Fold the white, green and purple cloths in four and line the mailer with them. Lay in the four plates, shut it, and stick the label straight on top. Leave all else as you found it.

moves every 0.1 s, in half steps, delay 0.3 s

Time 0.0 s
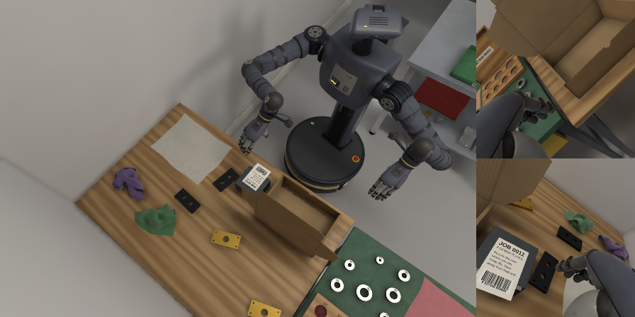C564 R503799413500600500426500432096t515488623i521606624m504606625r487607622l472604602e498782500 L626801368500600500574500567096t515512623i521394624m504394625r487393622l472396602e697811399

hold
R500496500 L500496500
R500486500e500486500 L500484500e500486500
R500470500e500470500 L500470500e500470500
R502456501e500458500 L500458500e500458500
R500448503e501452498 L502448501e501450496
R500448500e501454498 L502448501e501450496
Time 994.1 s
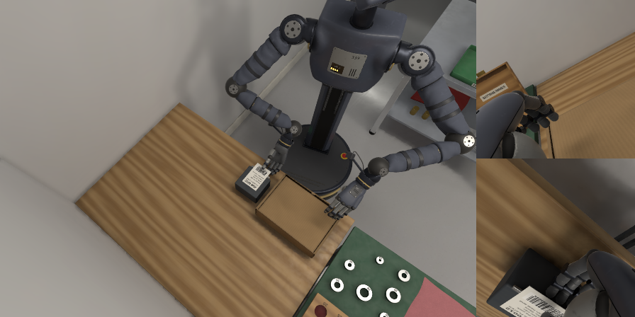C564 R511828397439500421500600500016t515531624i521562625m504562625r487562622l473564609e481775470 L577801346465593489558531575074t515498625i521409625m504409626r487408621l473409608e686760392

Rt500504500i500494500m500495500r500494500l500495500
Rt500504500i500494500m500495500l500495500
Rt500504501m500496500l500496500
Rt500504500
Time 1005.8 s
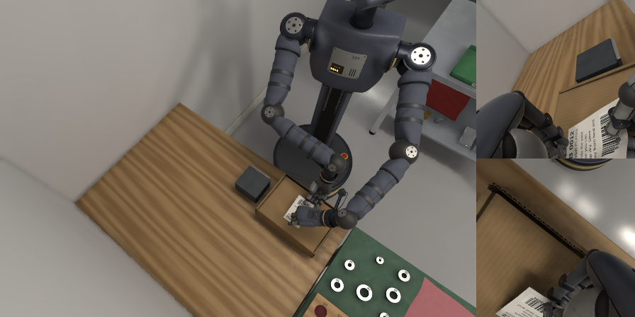C564 R554816354445547431530588537000t515540624i521550625m503551625r487547622l473549609e519765428 L544813337479597506594522474000t515456623i521449626m505451625r488449622l473418609e631755379

R500504500 L497504503
R502502501 Ll500501500
hold
Ll500501500
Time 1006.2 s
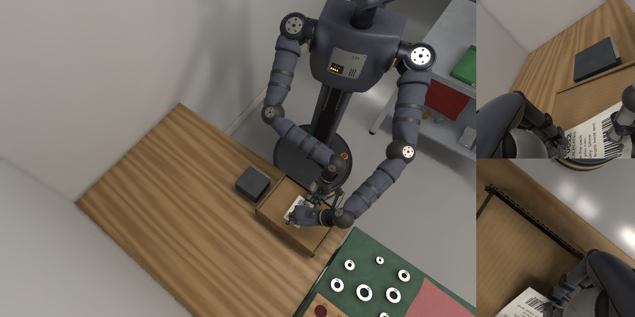C564 R554817354445547431530588537000t515540624i521550625m503551625r487547622l473549609e519765428 L543815338479597506594522474000t515456623i521449626m505451625r488449622l473419609e629756379

Ll500501500
hold
L499504502l500501500
L497506500l500501500
L495512503l500501500
L493518505l500501500
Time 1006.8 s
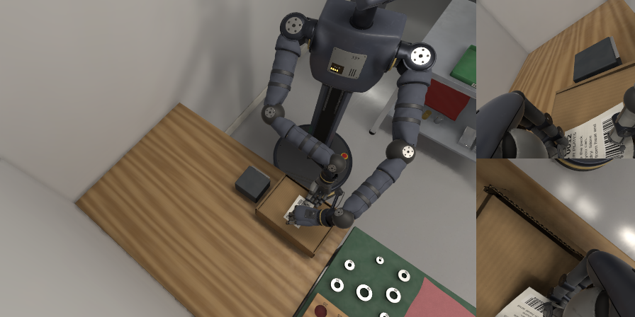C564 R554817354445547431530588537000t515540624i521550625m503551625r487547622l473549609e519765429 L543815338479597506594522474000t515456623i521449626m505451625r488449622l473421609e629756379

L492522504l500501500
L493520502l500501500
L493514502l500501500
L497508500l500501500
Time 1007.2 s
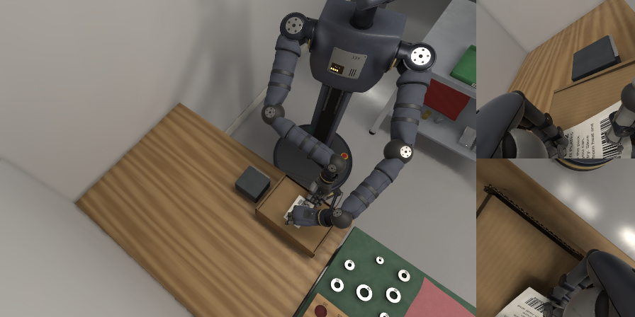C564 R554817354445547431530588537000t515540624i521550625m503551625r487547622l473549609e519765429 L542818339479597506594522474000t515456623i521449626m505451625r488449622l472422609e626757381

Ll500501500
Ll500501500
L500500500l500501500
Ll500501500
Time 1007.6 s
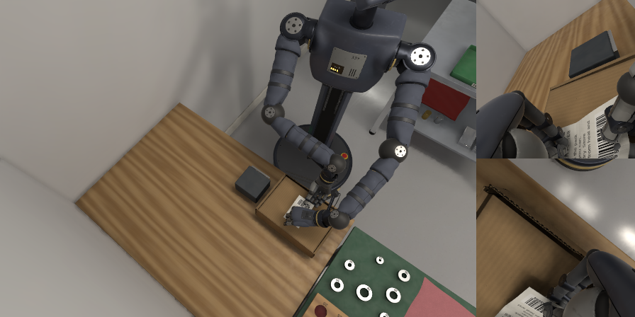C564 R554817354445547431530588537000t515540624i521550625m503551625r487547622l473549609e519765429 L540821339479597506594522474000t515456623i521449626m505451625r488449622l472423609e624758382

Ll500501500
L500502500l500501500
L500504500l500501500
L500504500l500501500
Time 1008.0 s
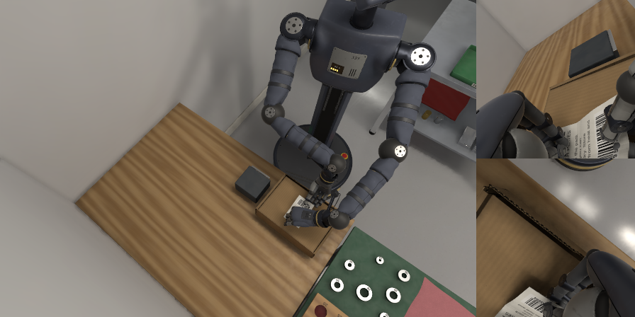C564 R554817354445547431530588537000t515540624i521550625m503551625r487547622l473549609e519765429 L540821339479597506594522474000t515456623i521449626m505451625r488449622l472424609e624758382

L500504500l500501500
L502504501l500501500
L502506501l500501500
L500506500l500501500
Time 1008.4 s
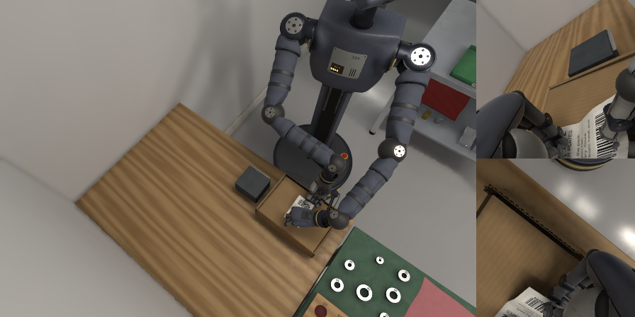C564 R554817354445547431530588537000t515540624i521550625m503551625r487547622l473549609e519765429 L540822339479597506594522474000t515456623i521449626m505451625r488449622l472425609e623758382

Ll500501500
Ll500501500
Ll501501500
Ll501501500
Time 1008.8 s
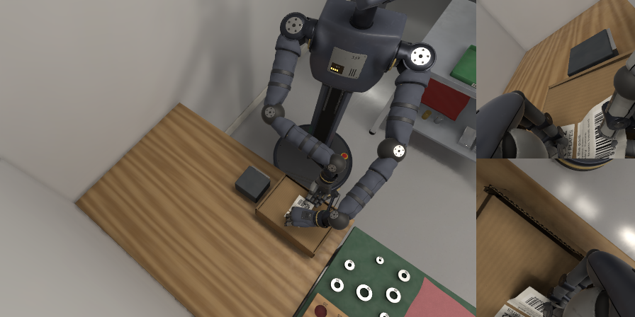C564 R554817354445547431530588537000t515540624i521550625m503551625r487547622l473549609e519765429 L541822339478597506594522474000t515456623i521449626m505451625r488449622l472426609e623758382

hold
Ll500501500
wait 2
Rt501508497i499495498m501498499 Ll500501500
Rt500501500i500501500m500499500
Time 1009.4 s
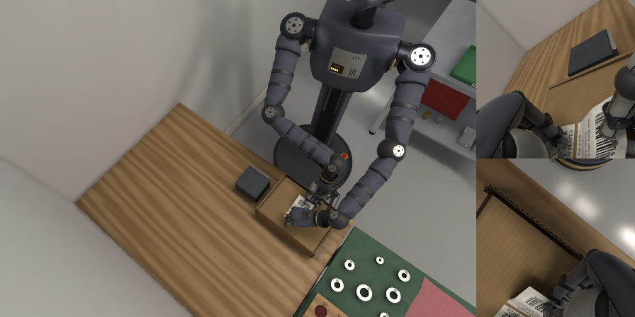C564 R554817354445547431530588537000t515540624i521550625m503551625r487547622l473549609e519765429 L540822339479597506594522474000t515456623i521449626m505451625r488449622l473428609e623758382

Rt500498500i500501500m500501500r500502500l500502500
Rt500497500i500502500m500503499r500503500l500503500 Ll500501500
Rt500496500i500504500m500504499r500505500l500504500
Rt500493500i500513501m500509500r500508500l500509500
Rt500496500i500514500r500512500l499512500 Ll500501500
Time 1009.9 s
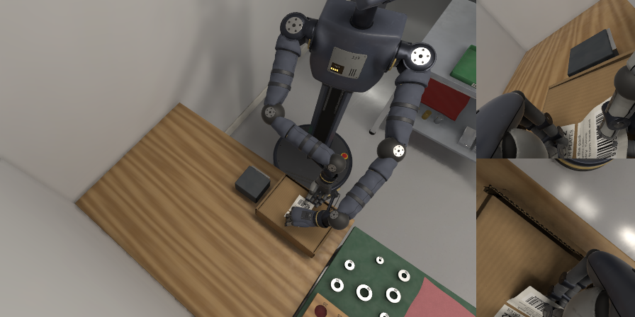C564 R554817354445547431530588537000t515538624i521551626m504552625r487548622l473550609e519765429 L540822339479597506594522474000t515456623i521449626m505451625r488449622l473429609e623758382

Ri500510499r500509500l500509500
Rl500505500
Ri500498500 Ll500501500
Ri500496500m501500500
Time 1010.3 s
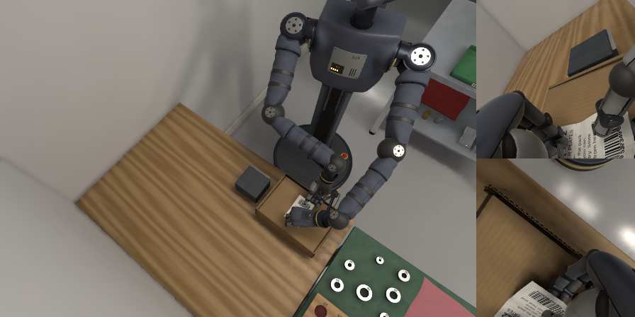C564 R554817354445547431530588537015t515532624i521564626m504562625r487559622l473561609e519765429 L540822339479597506594522474000t515456623i521449626m505451625r488449622l472430609e623758382

Ri500496500
Rm501499500 Ll500501500
hold
Rm500499500
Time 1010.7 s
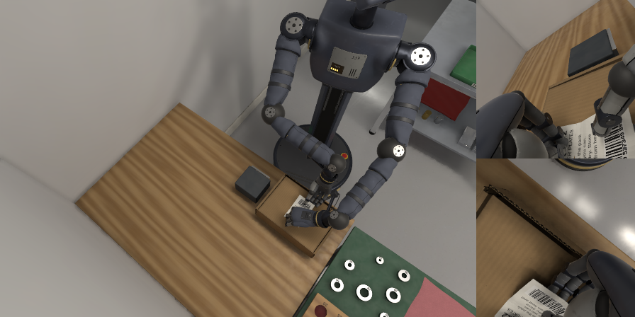C564 R554817354445547431530588537015t515532624i521563625m504562625r487562622l473564609e519765429 L540822339479597506594522474000t515456623i521449626m505451625r488449622l472431609e623758382

Rm499500500 Ll500501500
hold
hold
R500498500 Ll501501500
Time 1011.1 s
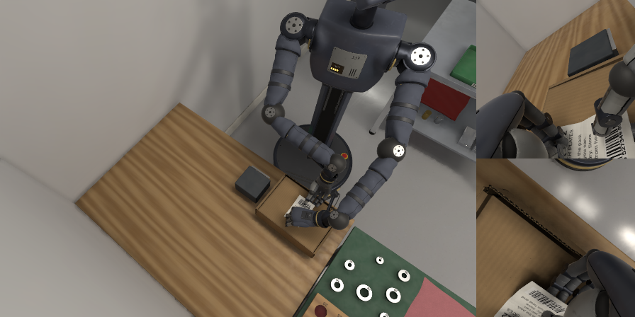C564 R554817354445547431530588537014t515532624i521562625m505561625r487562622l473564609e519765429 L540822339479597506594522474000t515456623i521449626m505451625r488449622l472431609e623758382

R502498504
R505498507500500503500
R507498511 Ll500501500
R509496511500500500500
R508498512
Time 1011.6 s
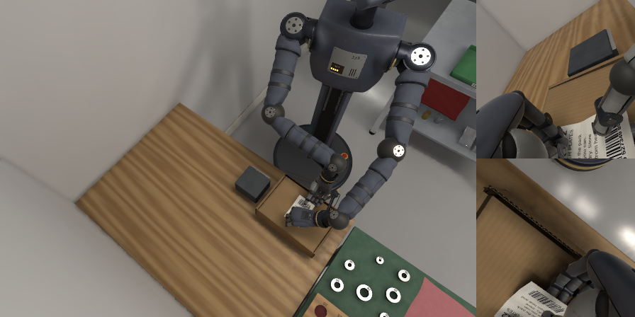C564 R555817355445547431530588537014t515532624i521562625m504561625r487562622l473564609e520765429 L540822339479597506594522474000t515456623i521449626m505451625r488449622l473433609e623758382

R508498512 Ll500501500
R508498512
R509498511
R509498511 Ll500501500
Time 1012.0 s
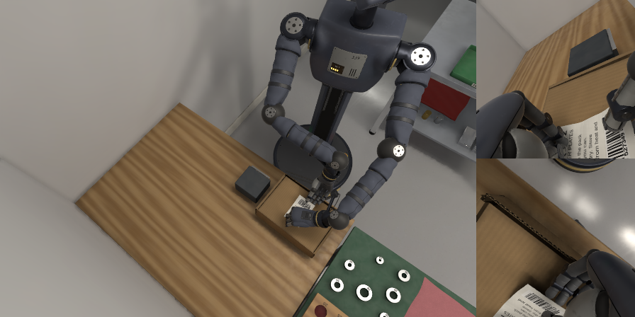C564 R556816358444547431529588537014t515532624i521562625m504561625r487562622l473564609e519766429 L540822339479597506594522474000t515456623i521449626m505451625r488449622l472433609e623758382

R508498512
R508496512
R508494512 Ll501501500
R508494512
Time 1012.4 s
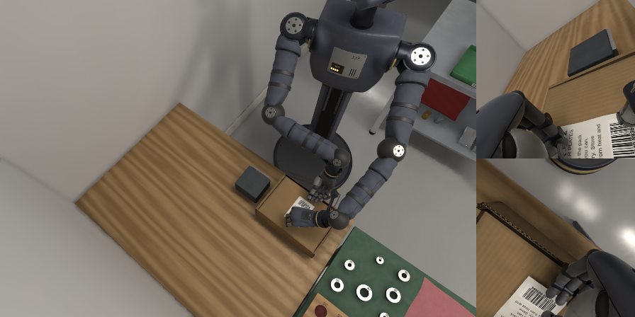C564 R559816360444547431529588537014t515532624i521562625m504561625r487562622l473564609e520766429 L540822339479597506594522474000t515456623i521449626m505451625r488449622l472434609e623758382

R508494512
R505494512 Ll500501500
R507494511
R505494510
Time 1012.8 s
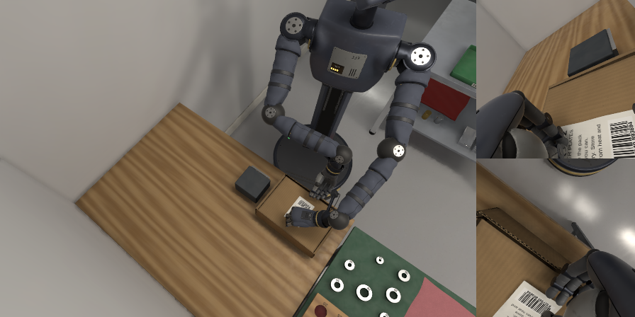C564 R560814363444547431529588537014t515532624i521562625m504561625r487562622l473564609e520767429 L540822339479597506594522474000t515456623i521449626m505451625r488449622l473435609e623758382

R504494508 Ll500501500
R502496504
Ll500501500
R500500500 Ll500501500
